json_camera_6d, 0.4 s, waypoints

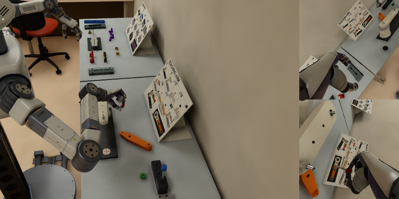R -128 35 1364, 68 64 34, 22 -63 74, 3, tips 18 34 106, 18 58 108, 6 45 64, -10 42 58, -22 41 53. L -474 -378 1642, -6 76 65, -99 -14 8, 65, tips 15 -7 125, 24 -87 126, 7 -87 126, -10 -41 66, -22 -39 60. Base. Camera 1119, 6 -76 -65
{"right": {"position": [-0.128, 0.035, 1.364], "rotation": [-0.695, 0.429, 0.577, 0.224, -0.633, 0.741], "gripper": 0.003, "thumb": [0.018, 0.034, 0.106], "index": [0.018, 0.058, 0.108], "middle": [0.006, 0.045, 0.064], "ring": [-0.010, 0.042, 0.058], "little": [-0.022, 0.041, 0.053]}, "left": {"position": [-0.474, -0.378, 1.642], "rotation": [-0.153, 0.638, -0.755, -0.987, -0.142, 0.080], "gripper": 0.065, "thumb": [0.015, -0.007, 0.125], "index": [0.024, -0.087, 0.126], "middle": [0.007, -0.087, 0.126], "ring": [-0.010, -0.041, 0.066], "little": [-0.022, -0.039, 0.060]}, "base": [0.000, 0.000, 0.000]}

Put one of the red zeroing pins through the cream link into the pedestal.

{"right": {"position": [-0.181, 0.003, 1.381], "rotation": [-0.569, 0.676, 0.468, -0.180, -0.657, 0.732], "gripper": 0.000, "thumb": [0.017, 0.035, 0.105], "index": [0.019, 0.053, 0.106], "middle": [0.006, 0.045, 0.064], "ring": [-0.011, 0.042, 0.057], "little": [-0.021, 0.041, 0.053]}, "left": {"position": [-0.474, -0.378, 1.643], "rotation": [-0.153, 0.638, -0.754, -0.987, -0.143, 0.080], "gripper": 0.065, "thumb": [0.015, -0.007, 0.125], "index": [0.024, -0.087, 0.126], "middle": [0.007, -0.087, 0.125], "ring": [-0.010, -0.041, 0.065], "little": [-0.021, -0.039, 0.059]}, "base": [0.000, 0.000, 0.000]}
